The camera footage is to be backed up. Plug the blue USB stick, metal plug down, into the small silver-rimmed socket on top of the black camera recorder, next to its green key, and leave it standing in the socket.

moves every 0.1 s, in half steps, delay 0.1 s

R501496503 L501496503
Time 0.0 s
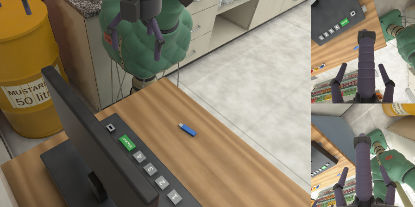C548 R411589417500600500436500577102e430508501 L498585368500600500436500577102e541497439

L514506502500496500500
L538520498500488500464
R500498504 L568542493500478500500
L592564488500470500500
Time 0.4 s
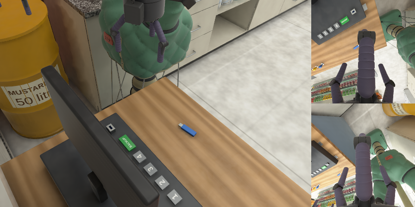C548 R411589417500600500436500577102e430508500 L500587367500600500434500575102e542497439

L605586487500464500500
L607600488498460499500
L602612488498460499500
L595620490499458497500
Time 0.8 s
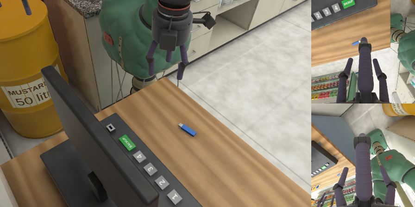C548 R411589417500600500436500577102e430508501 L515601365499600501421499562066e541498438

L586626492499458497500
L577632493499458497500
L567638495498458499500
L556644495498458499500
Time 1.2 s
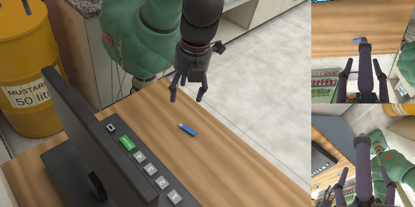C548 R411589417500600500436500577102e430508501 L528620363499600501410499543066e541502430

L545638497498462499500
L533628499499466497500
L522596500499474497500
L512560503
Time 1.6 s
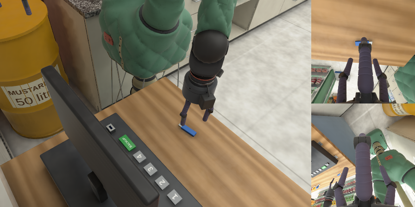C548 R411589417500600500436500577102e430508501 L536641362500600501403499524066e542510417

L506526502498492499500
hold
L501500503
hold
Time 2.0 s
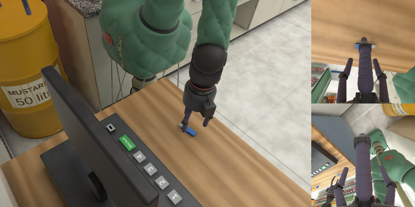C548 R411589417500600500436500577102e430508501 L537647362500600500402500519066e543514412

hold
hold
hold
hold
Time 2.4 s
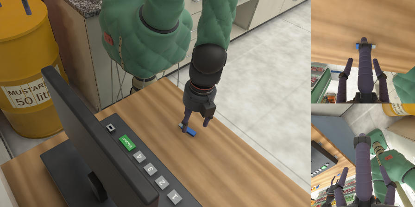C548 R411589417500600500436500577102e430508501 L537647362500600500402500519066e543514412

hold
L500494504
L500492504
hold
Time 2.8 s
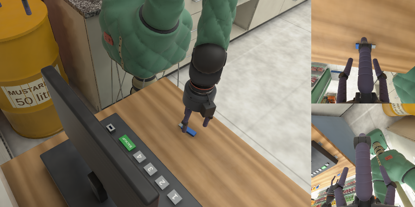C548 R411589417500600500436500577102e430508501 L536647362500600500402500519066e543514412

L500494504
hold
hold
L501518503500500500490
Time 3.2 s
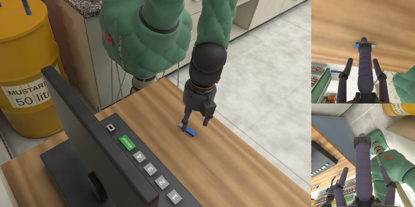C548 R411589417500600500436500577102e430508501 L536647362500600500402500519066e543514412

L499536502500498500482
L499546502
L499540502
L499528502
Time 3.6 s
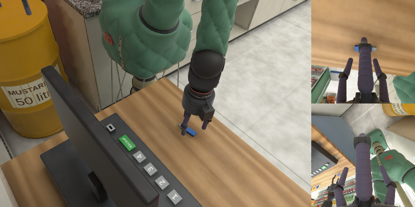C548 R411589417500600500436500577102e430508501 L536652362500600501402500518063e543517409

L500518504
hold
hold
hold
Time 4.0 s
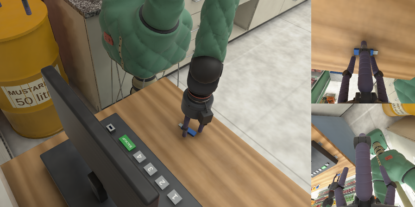C548 R411589417500600500436500577102e430508501 L536655362500600500402500518048e543519407

L501498503498500499460
L501498503498500499460
L501496503500500500460
hold
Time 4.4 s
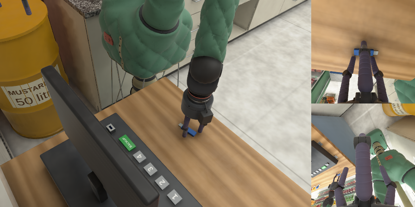C548 R411589417500600500436500577102e430508501 L537655362500600500402500518048e543519407

L499496502500500500460
L499496502500500500465
hold
hold
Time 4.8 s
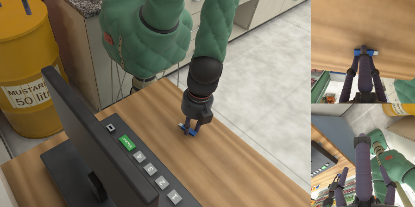C548 R411589417500600500436500577102e430508501 L536655362500600500402500518027e543519407

hold
hold
L499480502496502500500
L497464503491504501500
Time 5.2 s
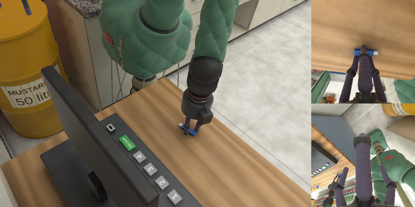C548 R411589417500600500436500577102e430508501 L536655362500600500402500518027e543519407

L491448501482514501500
L486442498475524503500
L480442496469532502500
L476446495467536501500
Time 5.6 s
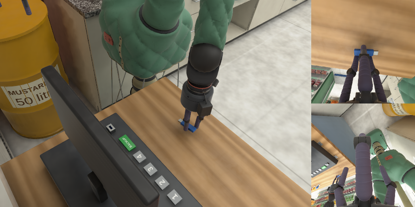C548 R411589417500600500436500577102e430508501 L535648362499600491403501525027e543515412

L472450495466538503500
L468452493466540503500
L464454494466540503500
L462458493467540501500
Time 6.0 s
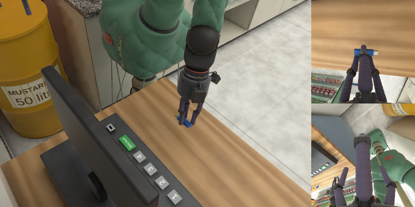C548 R411589417500600500436500577102e430508501 L531641360494596474410506544027e542509421

L459460494465540501500
L457462493465540501500
L453466494465540501500
L453468494467540501500e496500524
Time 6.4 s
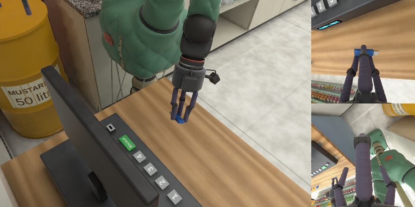C548 R411589417500600500436500577102e430508501 L525636359487590459421516560027e542505427

L451472493467540501500e496506520
L451472493465540501500e497506518
L448474494465540501500e498508506
L448474494465540501500
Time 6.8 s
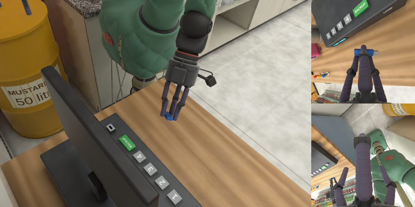C548 R411589417500600500436500577102e430508500 L517632357477582448435527571027e541505431

L448476494465538501500
L447478493465538501500
L447480493463538500500
L447480493462538502500
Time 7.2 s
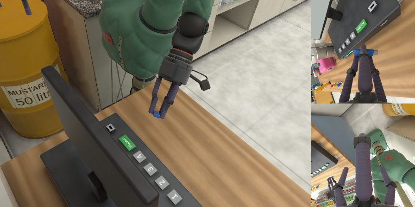C548 R411589417500600500436500577102e430508500 L509629356466572440451541577027e541507431

L446482495462536502500
L446484495462536504500
L446486495459534505500
L446486495459534505500
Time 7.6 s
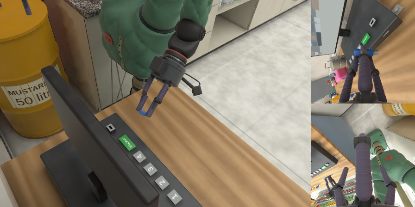C548 R411589417500600500436500577102e430508501 L501626354453559435465556575027e541510428

L446486495458532507500
L446488495458530507500
L446492495458530508500
L446492495455528510500
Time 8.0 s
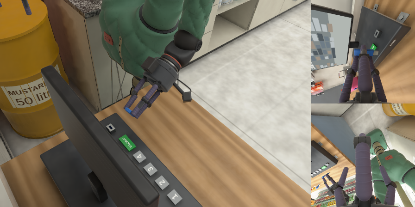C548 R411589417500600500436500577102e430508501 L492625353440543433476571567027e541515422

L446494495454526511500
L448496496453524513500
L451498497457520515500
L457500500462518514500
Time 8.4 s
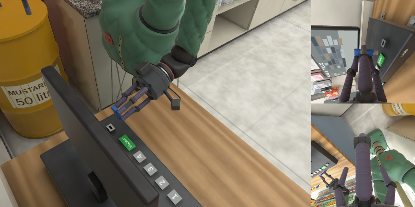C548 R411589417500600500436500577102e430508501 L484625351429523434480583551027e541525413

L470504500472512510500
L482506501
L492506503
hold
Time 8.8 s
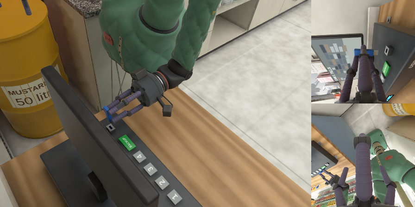C548 R411589417500600500436500577102e430508501 L479626351424510436478589540027e540534406

L501500503
L501500503
hold
hold
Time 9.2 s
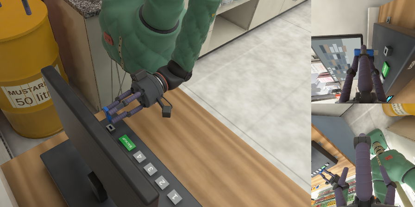C548 R411589417500600500436500577102e430508501 L479626351423510436478589540027e540535405

hold
hold
L499510502
L499522502501500498500
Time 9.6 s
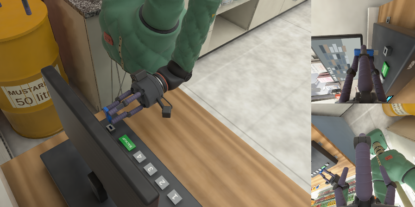C548 R411589417500600500436500577102e430508501 L479627351423510436478589540027e540536405

L499528502
L501524503
L501516503
L500508504
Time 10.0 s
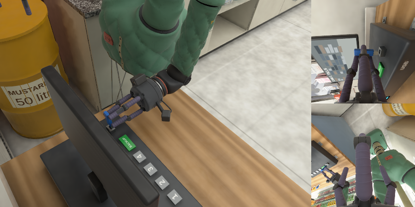C548 R411589417500600500436500577102e430508501 L479631351424511436479589540027e540539403

L497504503
L494500504
L490500504
L487502505
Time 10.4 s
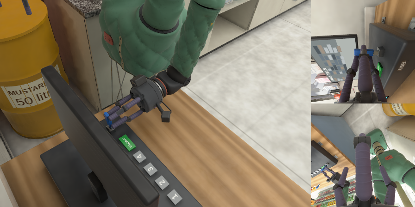C548 R411589417500600500436500577102e430508501 L479632351424510436479589540027e540540402

L491502505501502503500
L497500503500502506500
L503504503498502514500
L507506503498500521500
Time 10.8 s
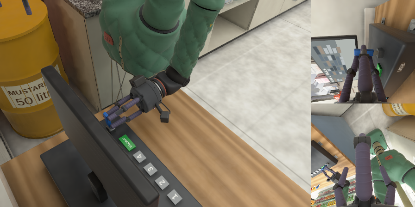C548 R411589417500600500436500577102e430508501 L478632351423510437478589540027e539540402

L507506503
R501496503 L505502504499500513500
R501496503 L503498503
hold
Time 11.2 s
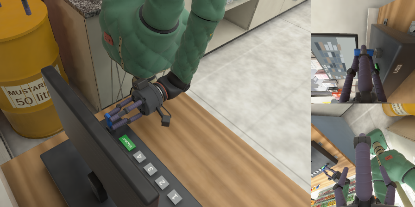C548 R411589417500600500436500577102e430508501 L479633351423503437471587539027e540546399

hold
hold
L501500503499500502500
L501504503498500504500
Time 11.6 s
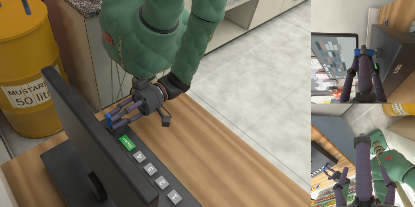C548 R411589417500600500436500577102e430508501 L479633351423502437470587539027e541546399

L501508503
L501508503
L501506503
hold
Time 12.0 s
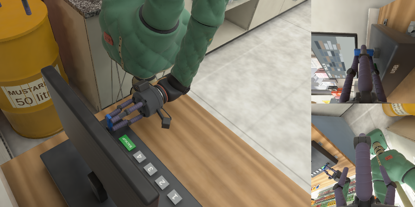C548 R411589417500600500436500577102e430508501 L480635351423500437469587539027e541548398

hold
hold
L501500503
L501498503501500498521
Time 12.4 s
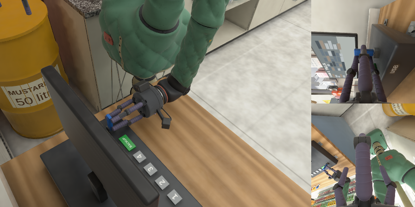C548 R411589417500600500436500577102e430508500 L480635351423499437468587538027e541549398

L501496503
hold
hold
hold
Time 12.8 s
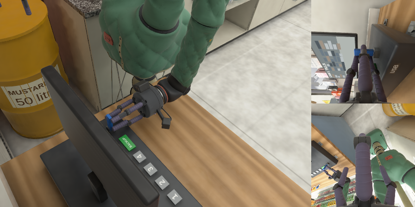C548 R411589417500600500436500577102e430508500 L480635351423500437468587539032e541549398

hold
L500496504
L510496513
L526494526
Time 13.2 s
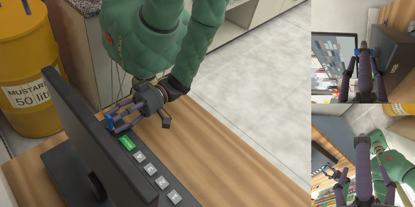C548 R411589417500600500436500577102e430508501 L480635351423500437469587539048e541548398

L556482549
L580468568500500500540
L596454581500500500540
L594448582500500500540
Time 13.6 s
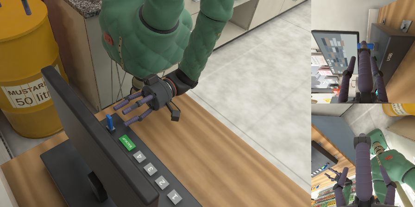C548 R411589417500600500436500577102e430508501 L488632358423501437469587539048e545546401

L569458563499500502540
L539472538499502502536
hold
hold
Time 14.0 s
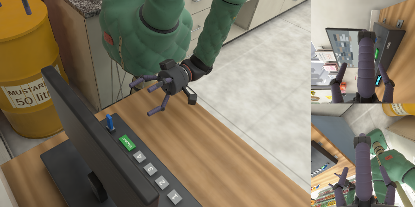C548 R411589417500600500436500577102e430508500 L498627367423501437469587539102e552540409

hold
hold
hold
hold
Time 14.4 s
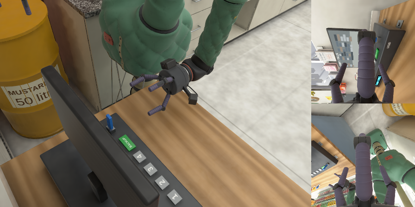C548 R411589417500600500436500577102e430508500 L499627367422500437469587539102e553539409

hold
hold
hold
hold
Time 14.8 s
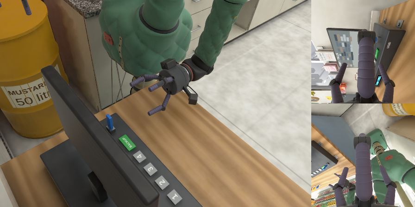C548 R411589417500600500436500577102e430508500 L499627367422500437469587539102e553539409

hold
hold
hold
hold
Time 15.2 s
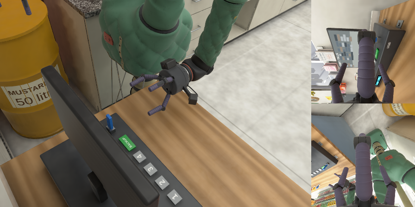C548 R411589417500600500436500577102e430508500 L499627367422500437469587539102e553539409

hold
hold
hold
hold
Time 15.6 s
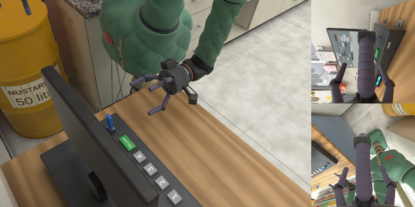C548 R411589417500600500436500577102e430508500 L499627367422500437469587539102e553539409

done
